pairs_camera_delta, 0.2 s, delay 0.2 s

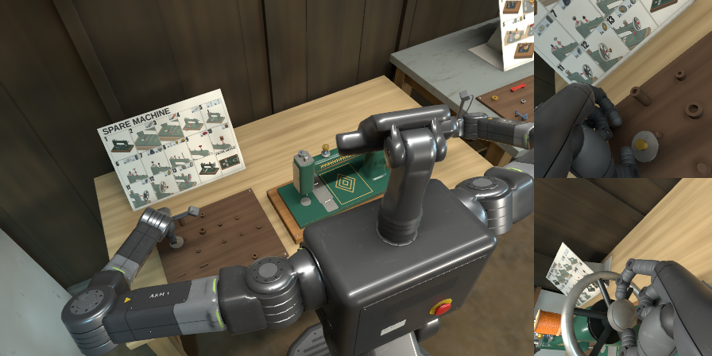R 411 -145 1216, -91 36 -22, -36 -42 83, 14, tips 4 27 107, 30 67 107, 6 45 70, -9 40 63, -21 40 56. L -290 169 1193, 8 66 75, 36 68 -64, 15, tips 17 -26 106, 17 -69 107, 6 -43 74, -10 -40 66, -21 -39 60. Base. Camera 1036, -8 -66 -75

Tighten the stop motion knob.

R: position x=+0 y=+0 z=+0 rotation rx=-0.1 ry=+0.0 rz=+0.0 grip=-11 thumb thumb_x=+13 thumb_y=+3 thumb_z=-2 index index_x=-11 index_y=-4 index_z=-2 middle middle_x=+0 middle_y=+0 middle_z=-1 ring ring_x=+0 ring_y=+0 ring_z=+0 little little_x=+0 little_y=+0 little_z=+0 | L: position x=+0 y=+0 z=+0 rotation rx=+0.0 ry=+0.1 rz=-0.1 grip=-1 thumb thumb_x=+0 thumb_y=+0 thumb_z=+0 index index_x=+0 index_y=+0 index_z=+0 middle middle_x=+0 middle_y=+0 middle_z=+0 ring ring_x=+0 ring_y=+0 ring_z=-1 little little_x=+0 little_y=+0 little_z=-1 | base forward=+0 left=+0 turn_left=+0.0
